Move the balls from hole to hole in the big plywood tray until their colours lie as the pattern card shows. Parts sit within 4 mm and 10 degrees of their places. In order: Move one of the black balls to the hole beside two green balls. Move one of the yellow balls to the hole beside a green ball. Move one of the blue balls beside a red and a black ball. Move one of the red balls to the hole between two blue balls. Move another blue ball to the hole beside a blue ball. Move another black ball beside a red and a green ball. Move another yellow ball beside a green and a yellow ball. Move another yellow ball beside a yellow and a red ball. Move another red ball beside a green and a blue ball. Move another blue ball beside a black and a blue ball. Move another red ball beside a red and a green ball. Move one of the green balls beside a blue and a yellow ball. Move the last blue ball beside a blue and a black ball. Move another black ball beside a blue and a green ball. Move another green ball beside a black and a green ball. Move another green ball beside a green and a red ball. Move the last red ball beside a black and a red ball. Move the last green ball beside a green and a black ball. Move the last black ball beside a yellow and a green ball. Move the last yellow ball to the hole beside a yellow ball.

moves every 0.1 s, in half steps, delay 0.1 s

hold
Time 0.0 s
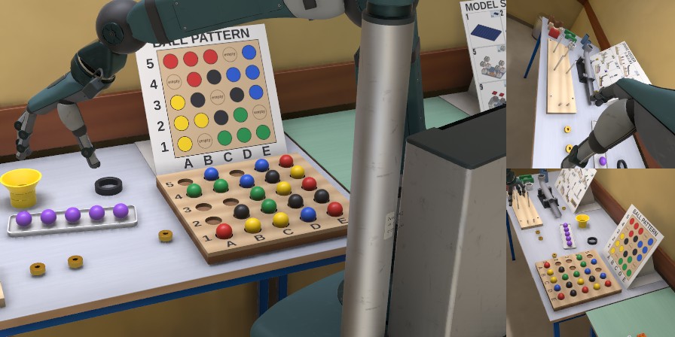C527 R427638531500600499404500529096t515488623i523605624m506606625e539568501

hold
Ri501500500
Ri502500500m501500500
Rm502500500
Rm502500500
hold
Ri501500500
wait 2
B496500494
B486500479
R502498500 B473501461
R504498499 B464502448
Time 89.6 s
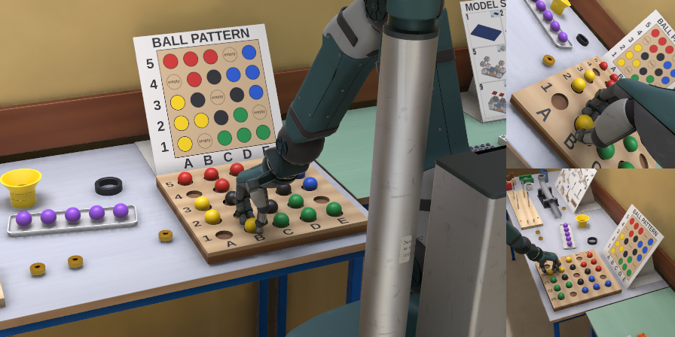C527 R500693577499600502448497585025t515527625i524567626m506567626e547572507

R500492500i500495499
R500478500
R486468492500496500500m500495498
R462464483500490500500
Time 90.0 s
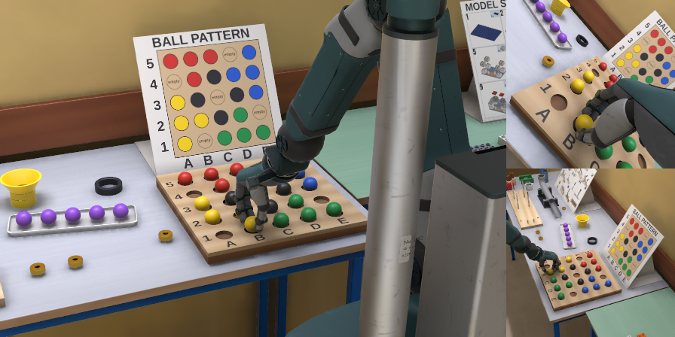C527 R500691577499600502448497585024t515528625i524566625m506566626e548571506

R444480476500486500500
R440510475500484500500
R453532481500488500500
R476532490
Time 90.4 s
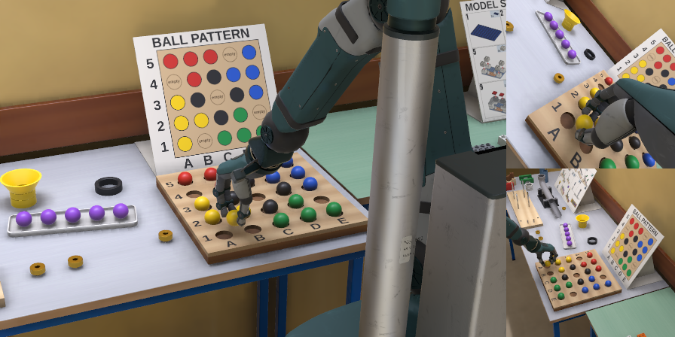C527 R491688573499600502440497580023t515528625i524566625m507566626e547571504

R493522495
hold
hold
R500500498
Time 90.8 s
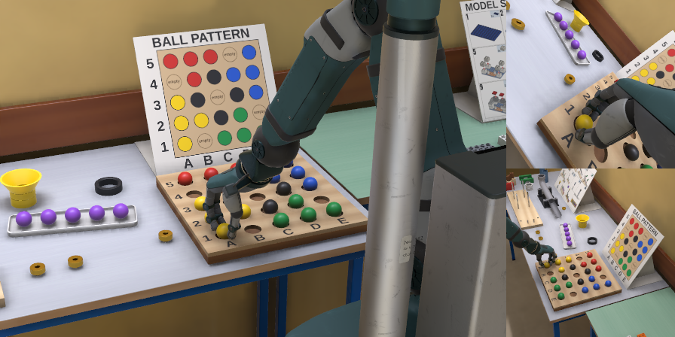C527 R488693572498600502438497579023t515528625i524566625m507566626e543573507

hold
Rt500504499i500498500m500498499
R500502500t501500500i500499500m500499500
Rt500498500i500502500m500502500
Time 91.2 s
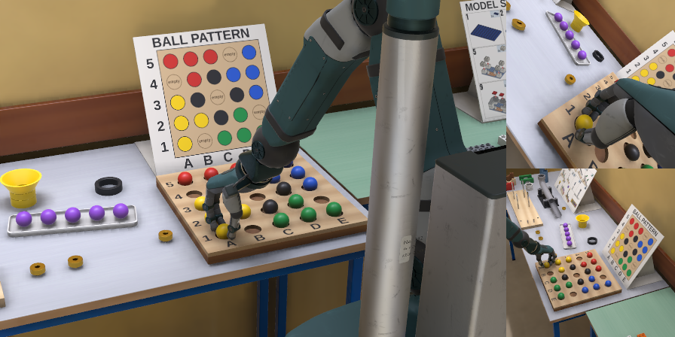C527 R488693572498600502438497579024t515527625i524566626m507566626e543573507

R500498500t500496500i500504500m500504500
R500490500t500491500i500510500m500509500
R500476500i500507500
R502456498t500496500m500504500
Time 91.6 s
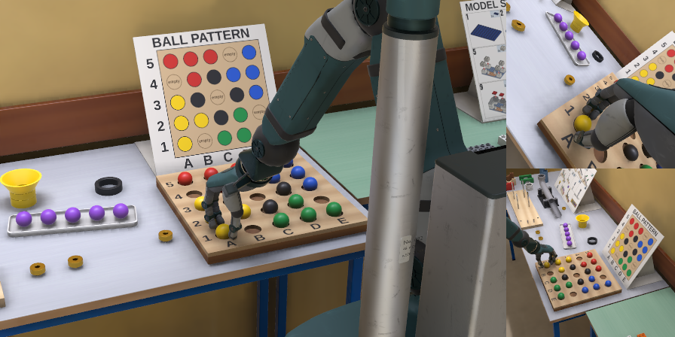C527 R488692572498600502438497579037t515521625i525573626m507572626e544572506

R505434495i499500500
R513416485
R525408471
R535414459
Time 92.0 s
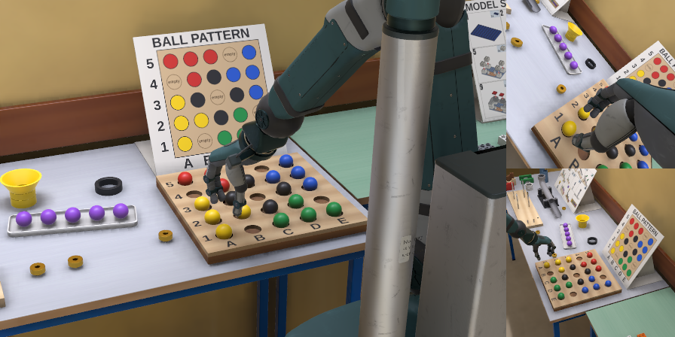C527 R490677569498600503438497579041t515519625i524574626m507575626e551569497

R540426453
R537446458
R528464468
R517480480
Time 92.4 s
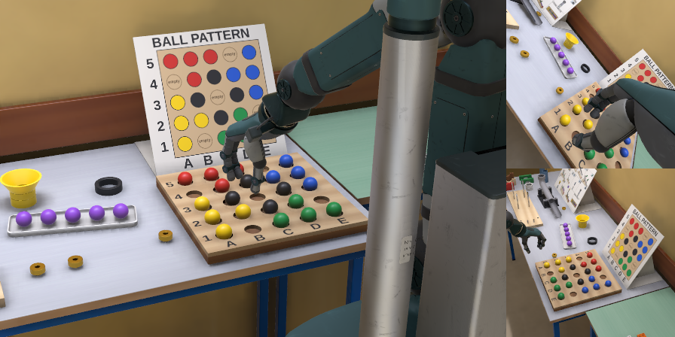C527 R497662560498600503438496579041t515519625i524574626m507575626e565567479

hold
R502500498
hold
R500500500
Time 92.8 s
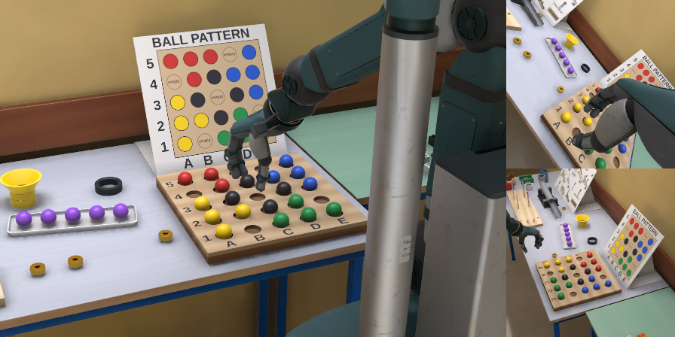C527 R499661558498600502438497579041t515519625i524574626m507575626e568567475

hold
hold
hold
hold
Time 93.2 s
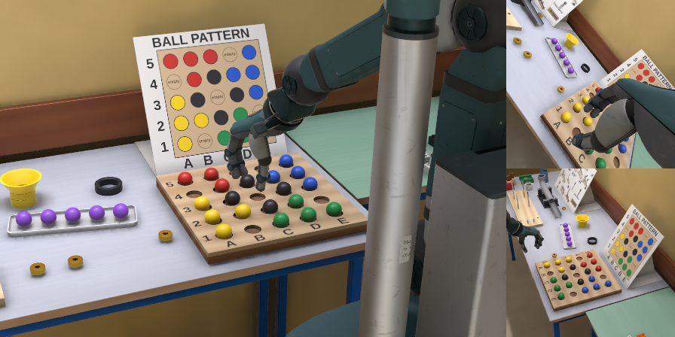C527 R499661558498600502438497579041t515519625i524574626m507575626e568567475

hold
hold
hold
hold
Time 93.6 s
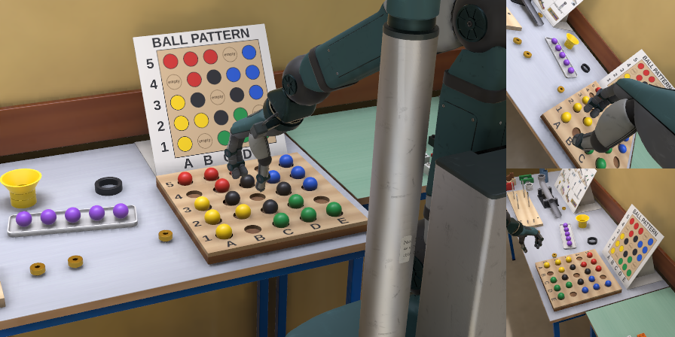C527 R499661558498600502438497579041t515519625i524574626m507575626e568567475

done
